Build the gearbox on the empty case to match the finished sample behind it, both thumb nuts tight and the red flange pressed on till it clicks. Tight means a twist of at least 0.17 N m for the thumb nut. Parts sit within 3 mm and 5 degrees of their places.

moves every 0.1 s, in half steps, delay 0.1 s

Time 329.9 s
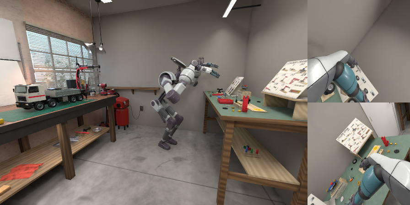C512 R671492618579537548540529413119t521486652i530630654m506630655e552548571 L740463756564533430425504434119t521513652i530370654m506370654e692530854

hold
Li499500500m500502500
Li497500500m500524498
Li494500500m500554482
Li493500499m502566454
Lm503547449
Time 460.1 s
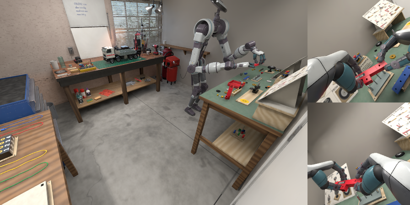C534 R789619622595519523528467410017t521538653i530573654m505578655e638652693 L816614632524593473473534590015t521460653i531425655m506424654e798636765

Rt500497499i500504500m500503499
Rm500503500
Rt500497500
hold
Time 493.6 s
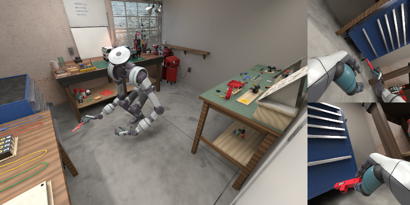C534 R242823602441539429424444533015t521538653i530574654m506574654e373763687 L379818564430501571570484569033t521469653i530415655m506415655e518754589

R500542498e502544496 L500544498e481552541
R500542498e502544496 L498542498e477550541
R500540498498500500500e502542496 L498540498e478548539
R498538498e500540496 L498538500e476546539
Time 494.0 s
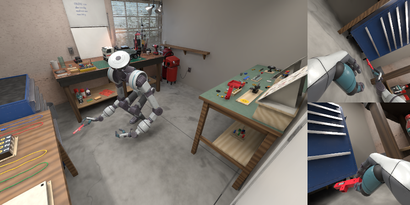C534 R242832602441539429424444533015t521538653i530574654m506574654e374772686 L379827564430501571570484569033t521469653i530415655m506415655e514765598

R498534498e502538496 L498536500e473544540
R500524500e504530496 L498526500e473536540
R500510500e504516496 L500512500e476520535
R500502502
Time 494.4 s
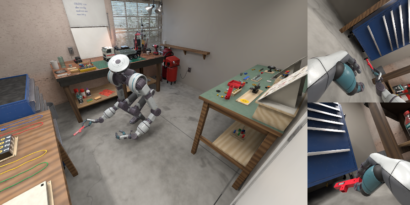C534 R242839601441539429424444533015t521538653i530574654m506574654e374780685 L379834563430501571570484569033t521469653i530415655m506415655e509773606

hold
hold
hold
R502516502 L500520500
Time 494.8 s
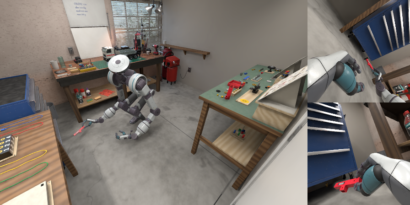C534 R242839602441539429424444533015t521538653i530574654m506574654e375780685 L379835564430501571570484569033t521469653i530415655m506415655e507774608

R504532506 L500538500
R504544508 L500546500
R504542508 L500544500
R505542508 L500544500
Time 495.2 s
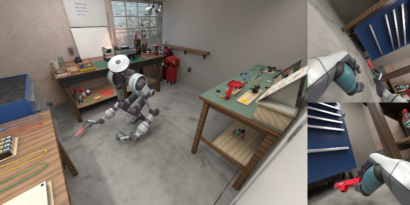C534 R243846603441538429424444533015t521538653i530574654m506574654e372780685 L379842564430501571570484569033t521469653i530415655m506415655e503776608

R505542508 L500540502e483508481
R504540508 L500526500e495504480
R502536506
R502524506 L500502500
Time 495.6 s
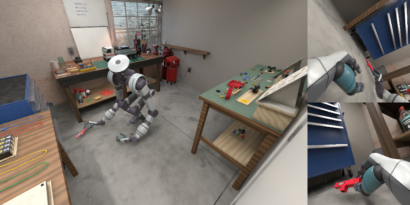C534 R244854604441538429424444533015t521538653i530574654m506574654e368781683 L379848563430500571570484569033t521469653i530415655m506415655e499777605

hold
hold
hold
B501500500
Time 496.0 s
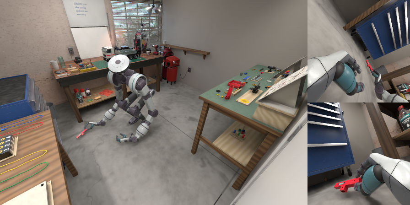C534 R244857605441539429424444533015t521538653i530574654m506574654e366781682 L379849563430501571570484569033t521469653i530415655m506415655e500777605

R500500500500500502500 B507499500
B519497500
B533494500
B546491500
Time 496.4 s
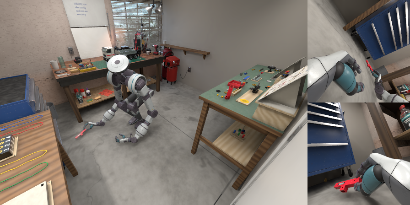C534 R241856602441538429424444533015t521538653i530574654m506574654e364781679 L376848560430501571570484570033t521469653i530415655m506415655e498777603

B556490501
B562489501
B565488501
B564488500
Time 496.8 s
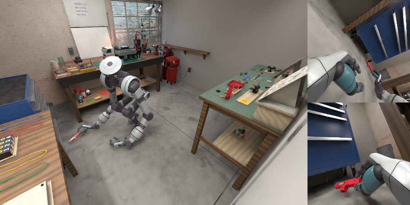C534 R224857585441538429424444533015t521538653i530574654m506574654e348781664 L359849544430501571570484570033t521469653i530415655m506415655e482777588

B560489500
B553490500
B543492500
B531494500
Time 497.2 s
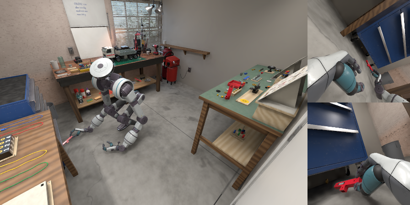C534 R205857567441539429424444533015t521538653i530574654m506574654e326781644 L340849526430501571570484570033t521469653i530415655m506415655e461777567

B517497500
hold
B500500500
Rt504534487m501488495 B501500500
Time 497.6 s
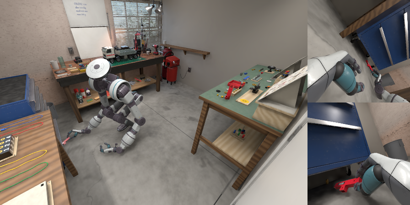C534 R202857564441538429424444533015t521538653i530574654m506574654e323781640 L337849523430501571570484569033t521469653i530415655m506415655e457777564

B503500500
B505499500
B506499500
B507499500
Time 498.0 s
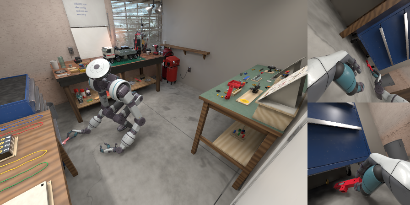C534 R201857563441538429424444533015t521538653i530574654m506574654e323781640 L336848522430501571570484570033t521469653i530415655m506415655e457777563

B508499500
B508498500
B509498500
B509498500
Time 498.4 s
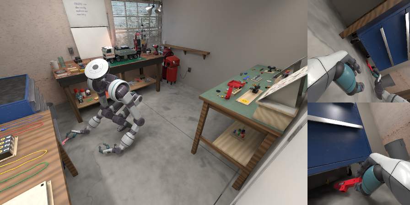C534 R199857561441538429424444533015t521538653i530574654m506574654e321781638 L334849519430501571570484570033t521469653i530415655m506415655e455777561

B510499501
B510498501
B511498500
B511498500
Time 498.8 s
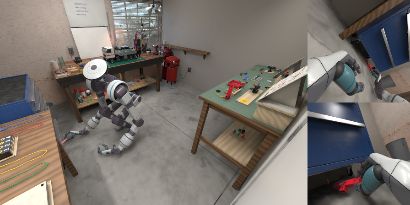C534 R196857557441538429424444533015t521538653i530574654m506574654e318781635 L331849516429501571570484570033t521469653i530415655m506415655e452777558

B511498500
B511498500
B511498500
B511498500
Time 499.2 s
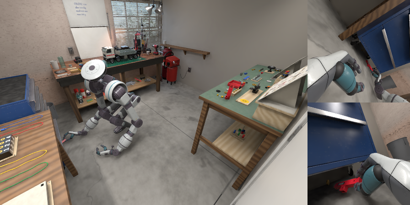C534 R192857554441538429424444533015t521538653i530574654m506574654e313781631 L327849513429501571570484570033t521469653i530415655m506415655e448777554

B511498500
B510498500
B510498500
B509498500
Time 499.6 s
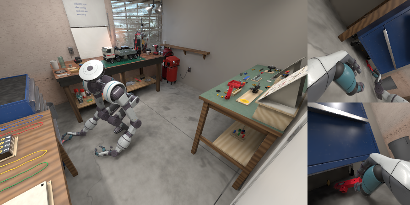C534 R189857551441538429424444533015t521538653i530574654m506574654e311781629 L324849510429501571570484570033t521469653i530415655m506415655e445777552

B509499500
B508499500
B507499500
B506499500
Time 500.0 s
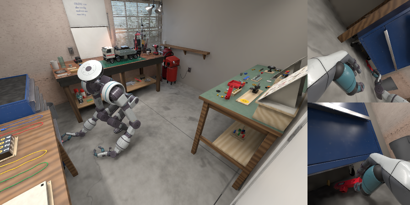C534 R187857549441538429424444533015t521538653i530574654m506574654e308781626 L322849508429501571570484570033t521469653i530415655m506415655e443777549

B505499500
B504499500
B503499500
B503499500
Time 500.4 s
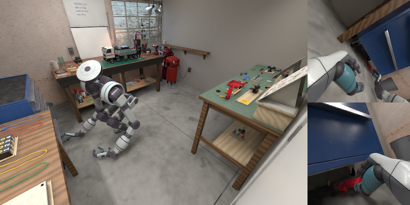C534 R185857547441538429424444533015t521538653i530574654m506574654e307781624 L320849506429501571570484570033t521469653i530415655m506415655e441777548

hold
hold
hold
B502500500
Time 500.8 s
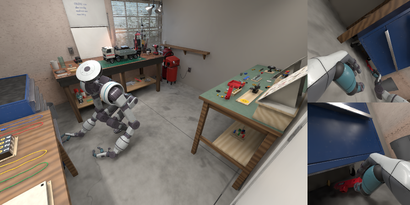C534 R185857547441538429424444533015t521538653i530574654m506574654e306781624 L320849506429501571570484570033t521469653i530415655m506415655e440777547

Rt506534487i499477491 B503500500
B505499500
B505499500
B505499500
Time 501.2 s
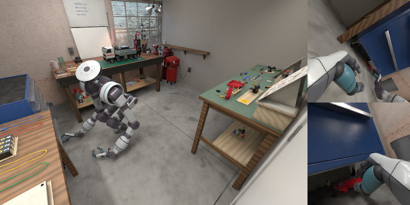C534 R184857546441538429424444533015t522538653i532573655m506574654e305781623 L319849505429501571570484570033t521469653i530415655m506415655e439777546

Rt505533488m501489495 B505499500
B505499500
Rt505532488i497478491m500489495 B505499500
Rt505531488 B504499500
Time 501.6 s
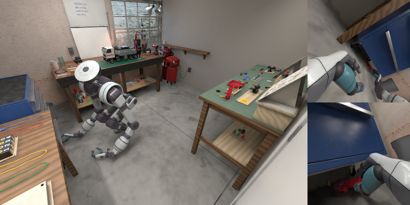C534 R182857544441538429424444533016t522538653i532573655m507575654e304781622 L317849503429501571570484570033t521469653i530415655m506415655e438777545

Ri498479491 B503500500
B502500500
B502500500
hold
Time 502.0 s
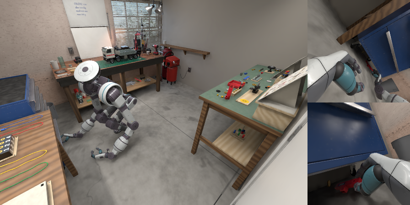C534 R181857543441538429424444533016t521538653i530574655m506574654e303781621 L317849503429501571570484570033t521469653i530415655m506415655e437777544

hold
hold
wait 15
Rt505533487i499477490m501489495 L517502511
Rt505535487i499476490m501488495 L535504524
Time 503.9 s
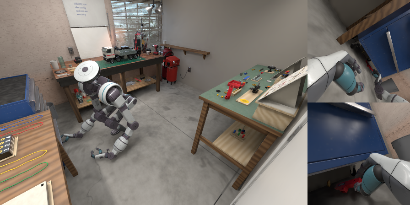C534 R181857543441538429424444533016t521538653i530574655m506574654e303781620 L316849502429501571570484570033t521469653i530415655m506415655e437777544

L546506531
Rt505535486 L544504531
Rm500489495 L546504531
L544504531
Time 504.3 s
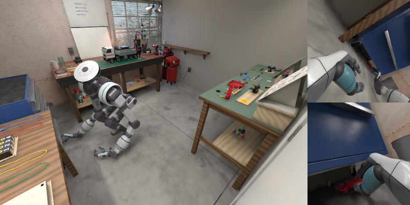C534 R181857543441538429424444533015t521538653i529574655m507574654e303781620 L324850508429501571570484570034t521469653i530415655m506415655e442775549

L540504527
L533504524
L519502513
hold
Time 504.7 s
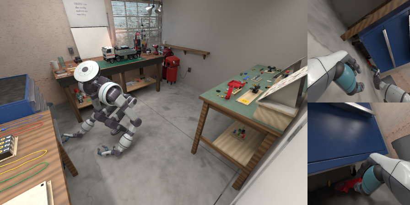C534 R181857543441538429424444533015t521538653i529574655m506574654e303781620 L333850513429501571570484570034t521469653i530415655m506415655e446772554

hold
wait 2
R502500502 B501500500
R504500504 B502499500
R508500504 B504499500
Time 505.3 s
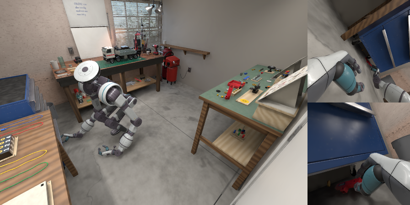C534 R181857543441538429424444533015t521538653i529574655m506574654e303781620 L333850514429501571570484570034t521469653i530415655m506415655e446772554

R510498507 B505498500
R512500507 B506498500
R511500509 B507498500
R513500511 B508498500
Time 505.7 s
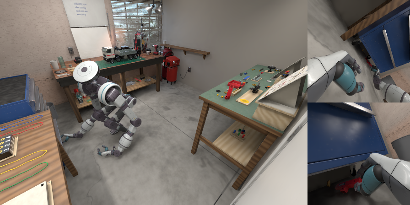C534 R181857543441538429424444533015t521538653i529574655m506574654e303781621 L332850513429501571570484570034t521469653i530415655m506415655e445772553

R515498513 B509497500
R517500513 B510497500
R519500513 B512496500
R521500515 B513496500
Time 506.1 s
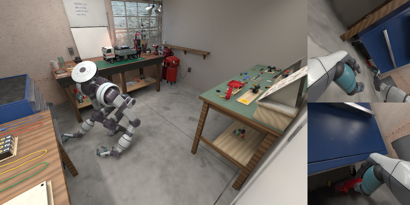C534 R182857543441538429424444533015t521538653i529574655m506574654e303780620 L329850511429501571570484570034t521469653i530415655m506415655e442772550

R521500517 B513496500
R523500517 B514496500
R525498520 B514496500
R525500520 B515495500
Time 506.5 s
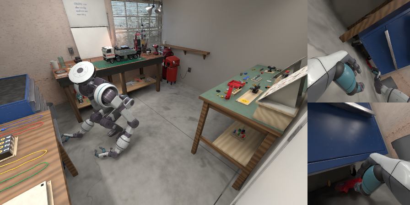C534 R181857543441538429424444533015t521538653i529574655m506574654e302779620 L324850507429501571570484570034t521469653i530415655m506415655e437772547

R525500520 B516495500
R527500520 B517495500
R529500520 B517495500
R529498520 B517495500
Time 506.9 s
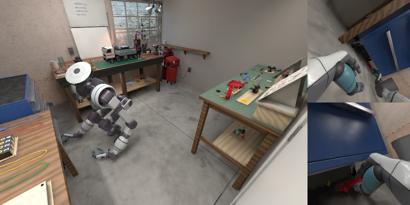C534 R181857543441539429424444533015t521538653i529574655m506574654e301778620 L319850503429501571570484570034t521469653i530415655m506415655e432772543

R529500524 B517495500
R527500522 B517495500
R527500522 B517494500
R529500522 B517494500
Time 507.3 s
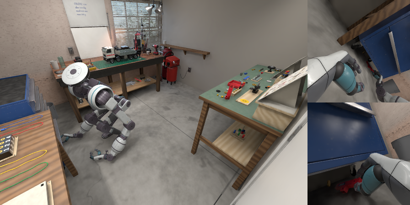C534 R181857543441539429424444533015t521538653i529574655m506574654e299777619 L313850499429501571570484570034t521469653i530415655m506415655e426772538

R529500522 B517495500
R529500522 B517495500
R527498520 B517495500
R527500520 B516495500
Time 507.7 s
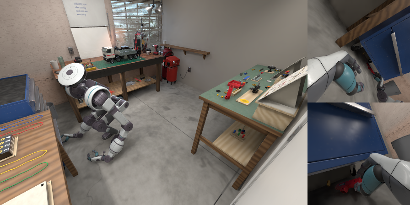C534 R181857543441539429424444533015t521538653i529574655m506574654e298775618 L307850494429501571570484570034t521469653i530415655m506415655e420772534

R527500520 B515495500
R525500518 B515495500
R523500517 B515496500
R523500517 B514496500
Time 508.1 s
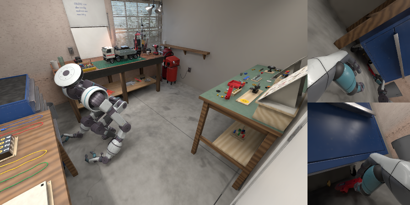C534 R181857543441538429424444533015t521538653i529574655m506574654e296773617 L302850490429501571570484570034t521469653i530415655m506415655e415772530

R521498515 B512496500
R519498513 B511496500
R517500513 B511497500
R515500513 B510497500
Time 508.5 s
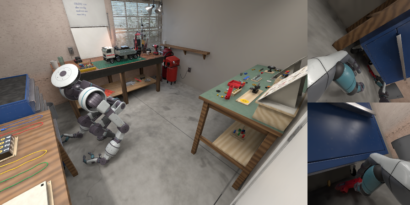C534 R181857543441539429424444533015t521538653i529574655m506574654e295772616 L298850487429501571570484570034t521469653i530415655m506415655e411772527

R513500511 B509497500
R511498509 B508498500
R511498509 B507498500
R510500507 B505498500
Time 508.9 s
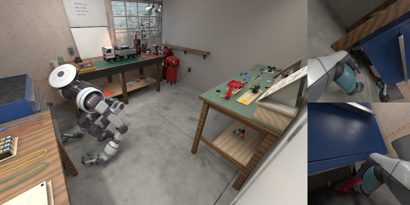C534 R181857543441538429424444533015t521538653i529574655m506574654e293771615 L294850484429501571570484570034t521469653i530415655m506415655e407772524

R508500506 B504499500
R506500504 B503499500
hold
hold
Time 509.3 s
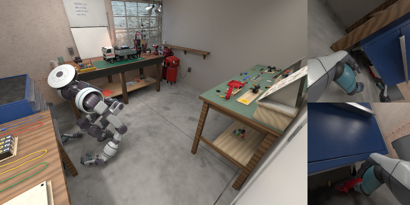C534 R181857543441538429424443533015t521538653i529574655m506574654e293770615 L293850483429501571570484570034t521469653i530415655m506415655e406772523

hold
R500502502498500500500
R498504504496500498500
R498506504494500498500
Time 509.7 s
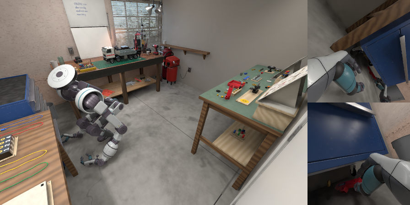C534 R181857544441538429424444533015t521538653i529574655m506574654e292770615 L293850483429501571570484570034t521469653i530415655m506415655e406772523

R496506502
R498506502496500498500
R498504504496502498500
hold
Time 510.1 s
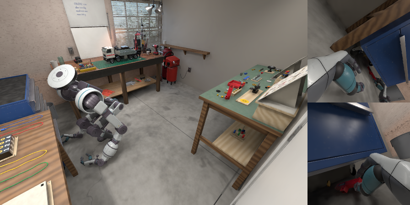C534 R181858544441537428423446534015t521538653i529574655m506574654e291771615 L293850483429501571570484570034t521469653i530415655m506415655e406772523

R498502502498500500500
hold
hold
hold
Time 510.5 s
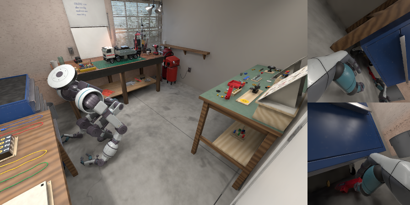C534 R180859544441537428423447535015t521538653i529574655m506574654e290771614 L293850483429501571570484570034t521469653i530415655m506415655e406772523

R496500498494500496500
R494504496489502489500
R490504495485502487500
R490504493485502485500
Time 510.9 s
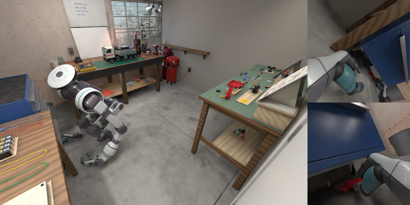C534 R180859544442536427421451538015t521538653i529574655m506574654e290771614 L293850483429501571570484570034t521469653i530415655m506415655e406772523

R490504495487502487500
R492504494489500489500
R490502493
R490500493498500498500
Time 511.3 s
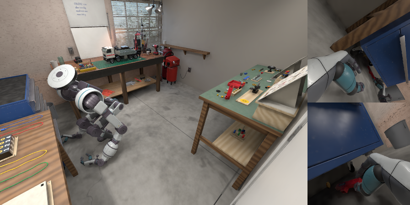C534 R178860543445534424418462543015t521538653i529574655m506574654e289771615 L293850483429501571570484570034t521469653i530415655m506415655e406772523

R492500494
R490500493
R491500491
R490500493
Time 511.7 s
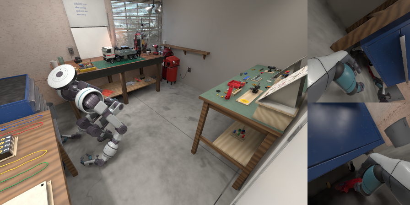C534 R176860541445534423417463543015t521538653i529574655m506574654e287772614 L293850483429501571570484570034t521469653i530415655m506415655e406772523

R492500494
R490498493
R491498491
R490498493
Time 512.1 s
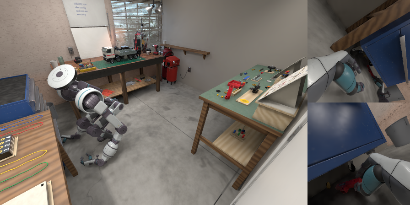C534 R174860540445534423417463543015t521538653i529574655m506574654e286772613 L293850483429501571570484570034t521469653i530415655m506415655e406772523

R490500493
R490500493
R491498491
R490498493
